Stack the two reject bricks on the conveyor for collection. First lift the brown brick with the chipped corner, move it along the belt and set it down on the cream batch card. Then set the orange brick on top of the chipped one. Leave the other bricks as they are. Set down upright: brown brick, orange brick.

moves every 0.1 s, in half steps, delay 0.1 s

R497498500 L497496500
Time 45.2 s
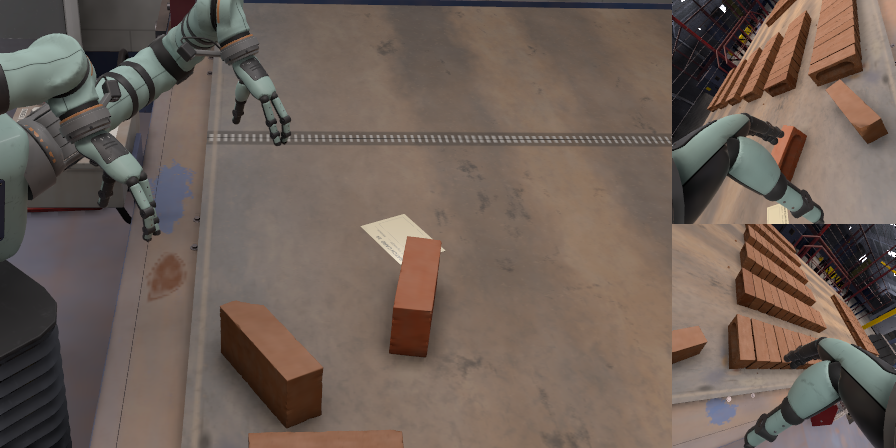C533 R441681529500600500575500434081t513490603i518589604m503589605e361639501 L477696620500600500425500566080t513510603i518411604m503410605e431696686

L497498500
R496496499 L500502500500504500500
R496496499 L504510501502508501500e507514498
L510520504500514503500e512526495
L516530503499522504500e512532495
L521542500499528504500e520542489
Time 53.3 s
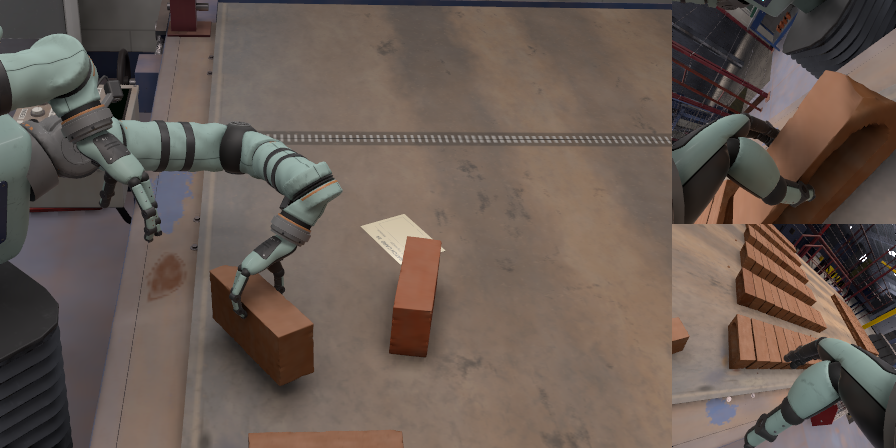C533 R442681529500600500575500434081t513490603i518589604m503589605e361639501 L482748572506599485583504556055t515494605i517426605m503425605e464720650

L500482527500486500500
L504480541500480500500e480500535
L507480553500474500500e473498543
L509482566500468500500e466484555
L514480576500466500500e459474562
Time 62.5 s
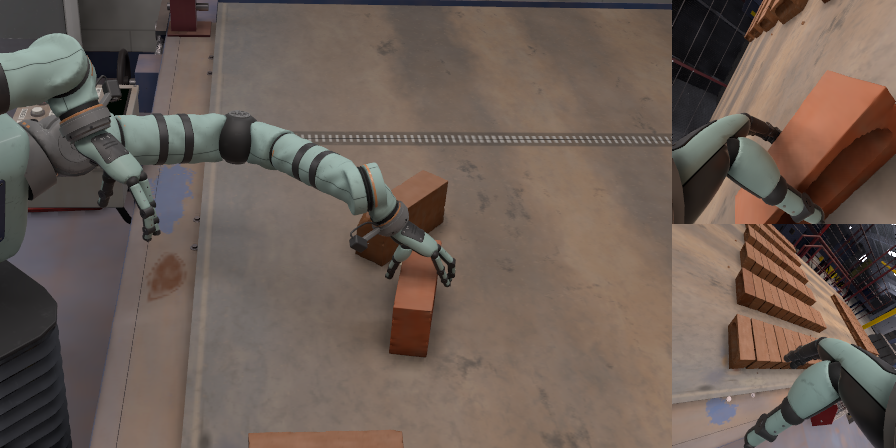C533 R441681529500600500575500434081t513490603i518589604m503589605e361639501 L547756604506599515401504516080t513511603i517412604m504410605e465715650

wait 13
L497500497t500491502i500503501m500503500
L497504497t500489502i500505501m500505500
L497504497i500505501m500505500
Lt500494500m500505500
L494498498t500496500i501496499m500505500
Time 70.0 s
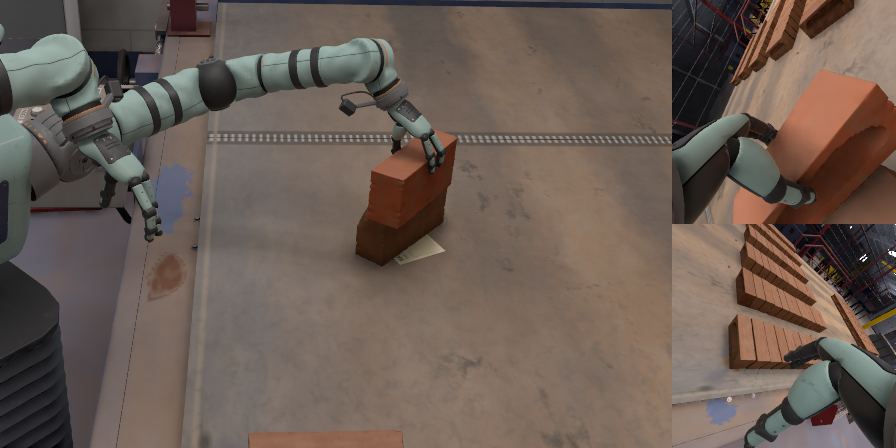C533 R442681529500600500575500434081t513490603i518589604m503589605e361639500 L545725653511599511417503555057t514496605i517425607m504426605e452699670

L487486560500512500500
L489488546501506498500
L489488531501502498500
L489486519
L488484508
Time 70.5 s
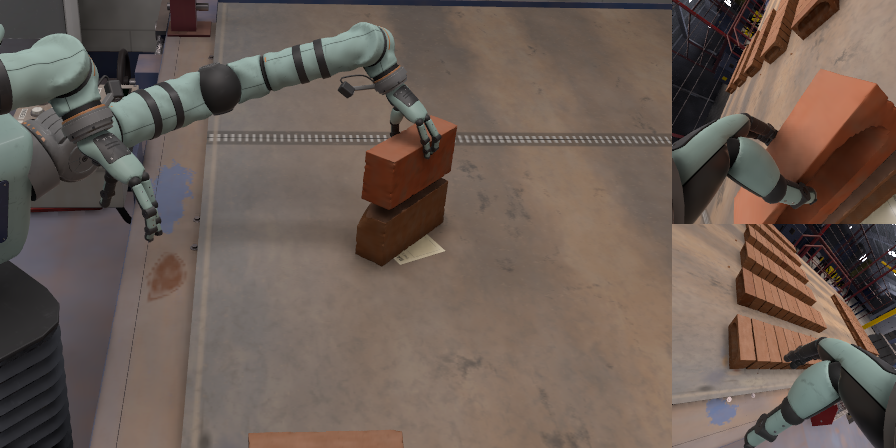C533 R442681529500600500575500434081t513490603i518589604m503589605e361639500 L545726667512599510422503562057t514496605i517425607m504426605e453701669

hold
hold
hold
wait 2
L485480495
L484480494
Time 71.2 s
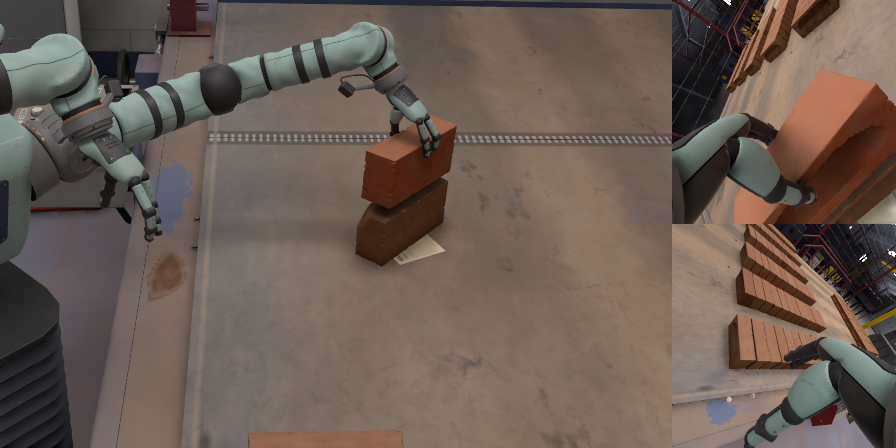C533 R442681529500600500575500434081t513490603i518589604m503589605e361639500 L545726668512599510422503562057t514496605i517425607m504426605e453701669

hold
hold
hold
L485494493503502497500
L482506490504502495500
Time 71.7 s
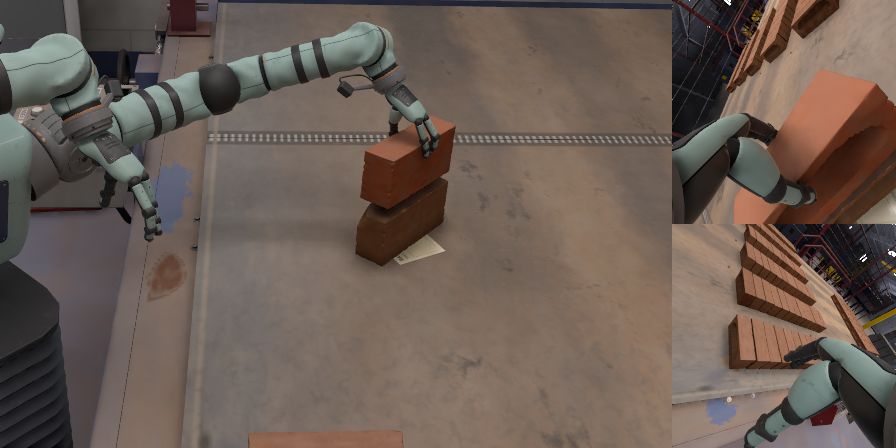C533 R442681529500600500575500434081t513490603i518589604m503589605e361639500 L545726668512599510422503562057t514496605i517425607m504426605e452701669

L482508493504502495500
L487504494501502496500
L488500495
L488494495
hold
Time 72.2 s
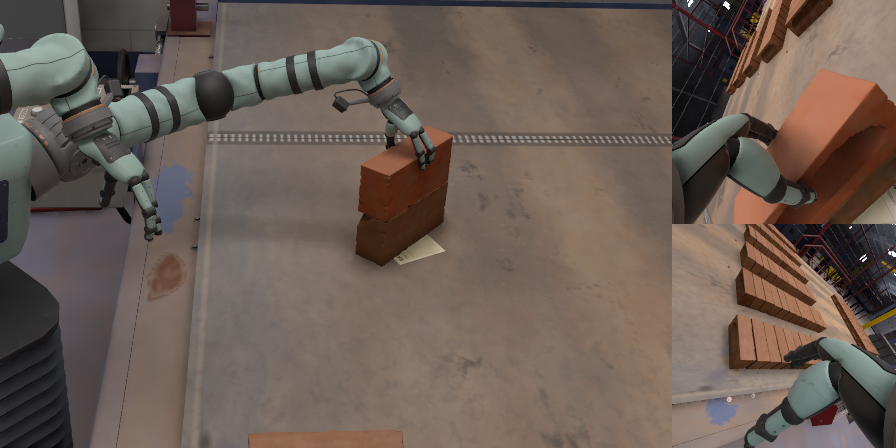C533 R442681530500600500575500434081t513490603i518589604m503589605e361639500 L544732667515598513423504563057t515496605i517425607m504426605e449706673

hold
L493490496
hold
L491502498t501470496i500515500m500511498
Lt500490500i500505501m500504500
L493500499t501500500i500499500m500499500
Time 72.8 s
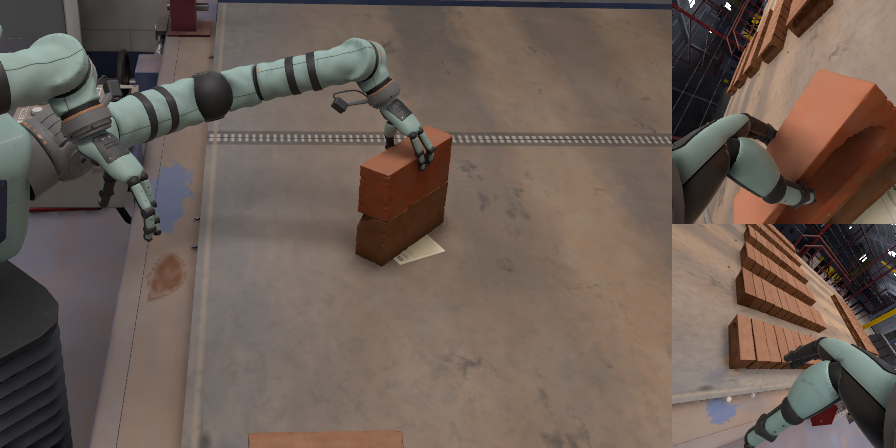C533 R441681529500600500575500434081t513490603i518589604m503589605e361639500 L543733667516598512423505563057t514496605i517425607m503426605e449707673

L494498500t501501500i500499500m500499500
Lt501501500i500499500m500498500
L493496502t500501500i501498500m500497500
L493494502t500505500i501495499m500493500
L494494500t500511498i501492498m500486500
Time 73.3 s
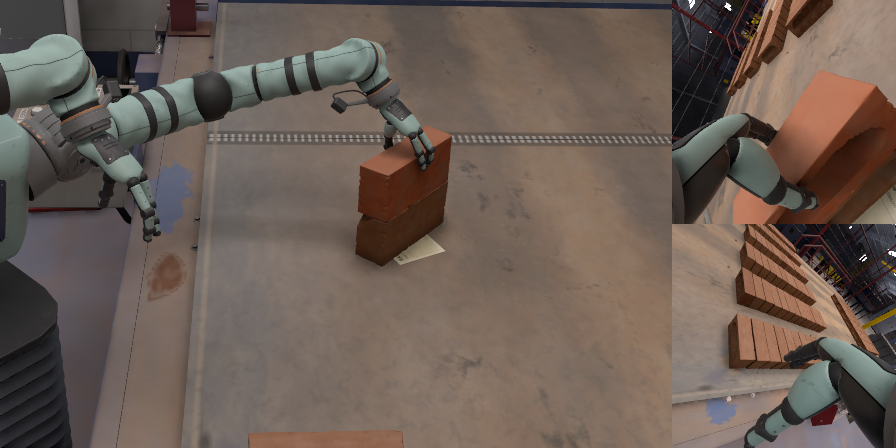C533 R441681529500600500575500434081t513490603i518589604m503589605e361639500 L543732667516598512423505563065t514500605i516421607m503424605e450707673

L494490500t499510498i501490497
L494476500i501493498
L491456498
L488432495i500499500
L480418493
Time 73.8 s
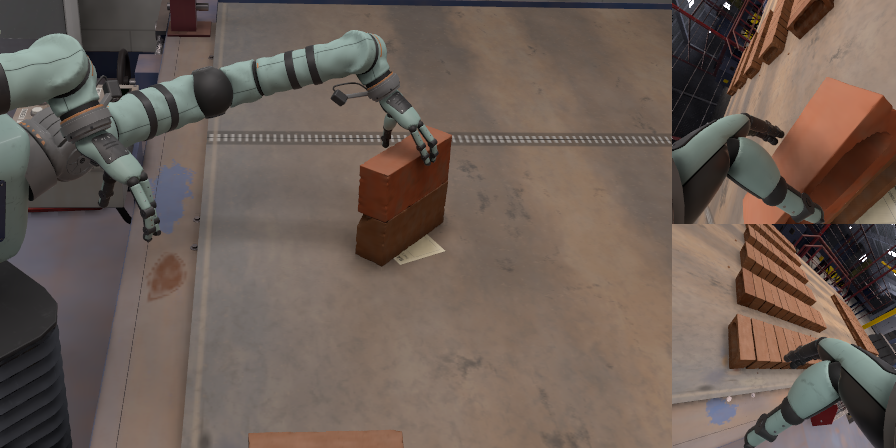C533 R441681529500600500575500434081t513490603i518589604m503589605e361639500 L543728667515598512423504563080t513511603i518411604m503410606e450704672

L455416485
L433422479
L434436482
L445452484
L462468488
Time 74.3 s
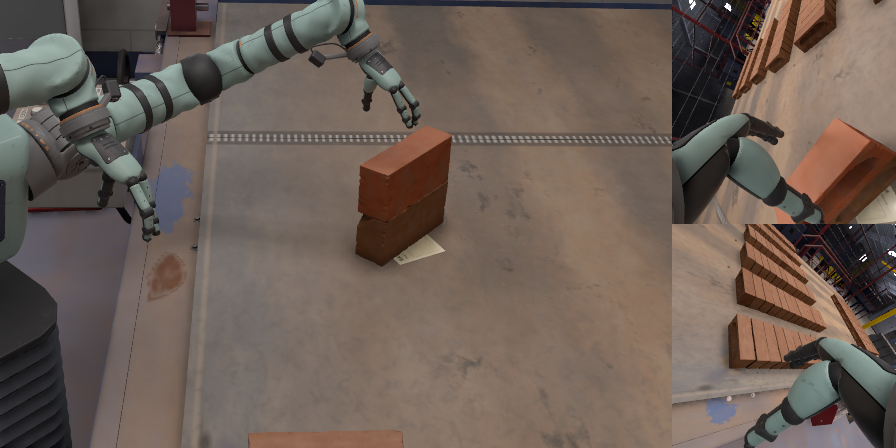C533 R441681529500600500575500434081t513490603i518589604m503589605e361639500 L531707663516598513423505563080t513511603i518411604m503410605e445700677

L476480495
L487488497
L493494499
hold
hold
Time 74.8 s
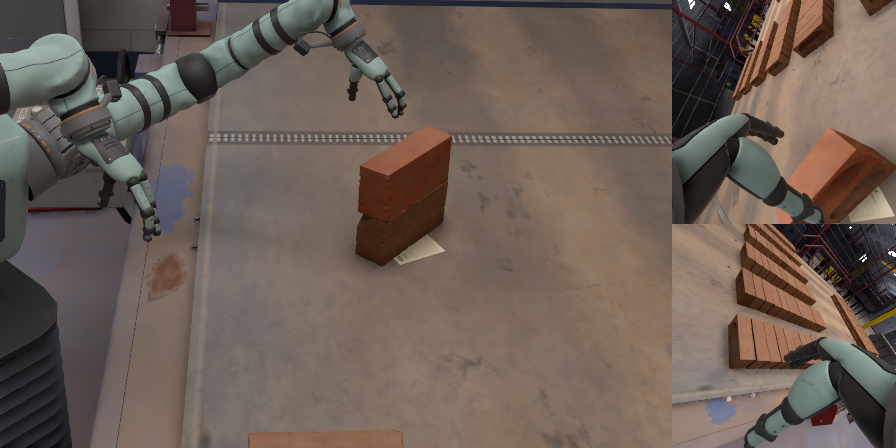C533 R441681529500600500575500434081t513490603i518589604m503589605e361639500 L526703661515598513423504563080t513511603i518411604m503410605e443701678

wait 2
L498496499
L503496500
L502498501
hold
L497496500
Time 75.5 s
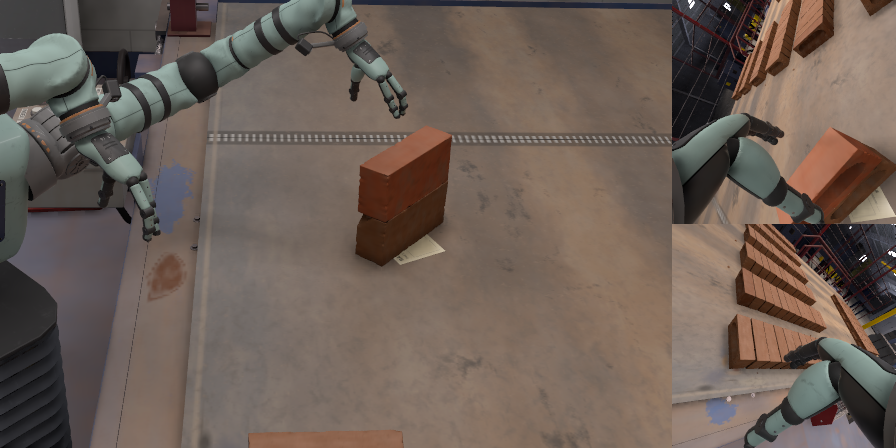C533 R441681529500600500575500434081t513490603i518589604m503589605e361639500 L527703661515598513423504563080t513511603i518411604m503410605e444700678

hold
hold
hold
hold
hold
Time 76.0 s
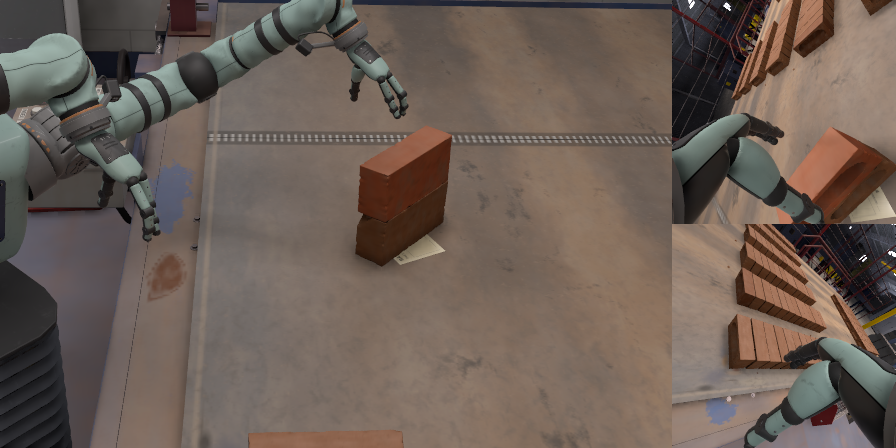C533 R441681529500600500575500434081t513490603i518589604m503589605e361639500 L527703661515598513423504563080t513511603i518411604m503410605e444700678

hold
hold
hold
hold
hold
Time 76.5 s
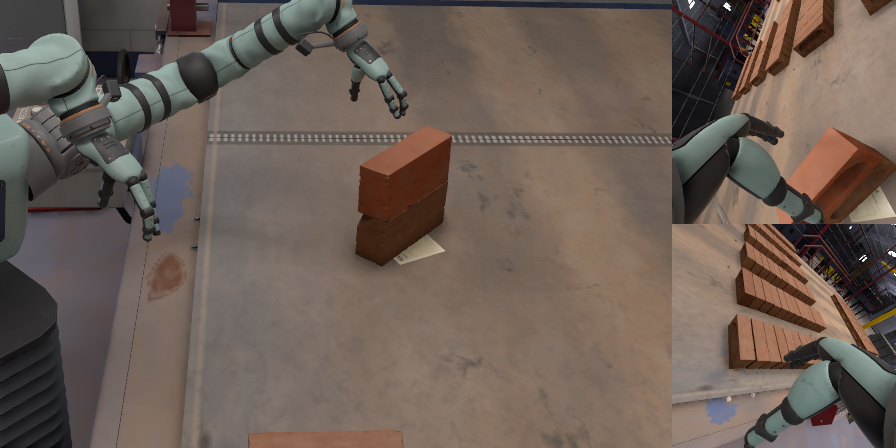C533 R441681529500600500575500434081t513490603i518589604m503589605e361639500 L527703661515598513423504563080t513511603i518411604m503410605e444700678

done
